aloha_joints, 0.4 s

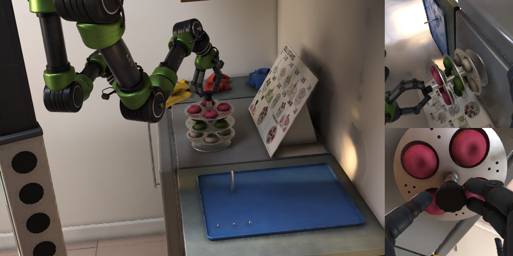R joints -40 23 93 -18 -79 -155, 539 120 1047, 0 0 -100, -98 -21 0, 37, tips 0 -27 145, 12 26 147, -12 26 146. L joints 52 -9 107 34 -106 -136, 345 299 985, 18 -92 -35, 30 39 -87, 126, tips 0 75 145, 12 -74 147, -12 -74 147. Torso joints 747. Base. Camera -230 -1378 1704, 38 82 -42, 89 -45 -7
[0.901, -0.151, 1.870, 0.597, -1.844, -2.378, 1.00, 0.000, 0.075, 0.145, 0.012, -0.074, 0.147, -0.012, -0.074, 0.147, -0.699, 0.399, 1.615, -0.313, -1.381, -2.702, 0.29, 0.000, -0.027, 0.145, 0.012, 0.026, 0.147, -0.012, 0.026, 0.146, 0.747, 0.000, 0.000, 0.000]

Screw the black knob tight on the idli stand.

[0.901, -0.150, 1.869, 0.597, -1.844, -2.378, 1.00, 0.000, 0.075, 0.145, 0.012, -0.074, 0.147, -0.012, -0.074, 0.147, -0.699, 0.399, 1.614, -0.314, -1.381, -2.700, 0.10, 0.000, -0.019, 0.144, 0.012, 0.019, 0.146, -0.012, 0.020, 0.146, 0.747, 0.000, 0.000, 0.000]
